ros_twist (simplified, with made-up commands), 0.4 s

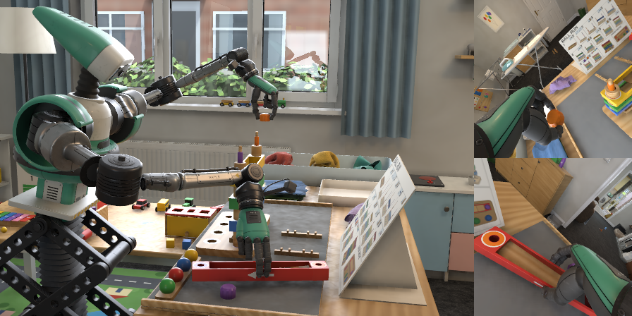R 605 -285 49, 5 2 -100, 21 -98 0, 44, tips 15 17 124, 24 76 125, 7 76 125, -9 40 58, -21 40 53. L 545 332 336, 0 0 -100, -98 18 0, 19, tips 15 -22 124, 15 -69 125, 6 -44 67, -10 -42 59, -21 -40 54. Base. Camera 731 -1541 549, -14 97 -19, 99 15 1

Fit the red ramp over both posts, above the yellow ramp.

right_twist: {linear: {x: 0.006, y: -0.009, z: 0.144}, angular: {x: -0.02, y: 0.00, z: 0.13}}
right_gripper: {position: 0.029}
right_thumb: {thumb_x: 0.000, thumb_y: 0.000, thumb_z: 0.000}
right_index: {index_x: 0.000, index_y: 0.000, index_z: 0.000}
right_middle: {middle_x: 0.000, middle_y: 0.000, middle_z: 0.000}
right_ring: {ring_x: -0.002, ring_y: 0.002, ring_z: -0.002}
right_little: {little_x: 0.000, little_y: 0.000, little_z: 0.000}
left_twist: {linear: {x: 0.000, y: 0.000, z: 0.000}, angular: {x: 0.00, y: 0.00, z: 0.00}}
left_gripper: {position: 0.005}
left_thumb: {thumb_x: 0.000, thumb_y: 0.000, thumb_z: 0.000}
left_index: {index_x: 0.000, index_y: 0.000, index_z: 0.000}
left_middle: {middle_x: 0.000, middle_y: 0.000, middle_z: 0.000}
left_ring: {ring_x: 0.000, ring_y: 0.000, ring_z: 0.000}
left_little: {little_x: 0.000, little_y: 0.000, little_z: 0.000}
cmd_vel: {linear: {x: 0.000, y: 0.000}, angular: {z: 0.000}}
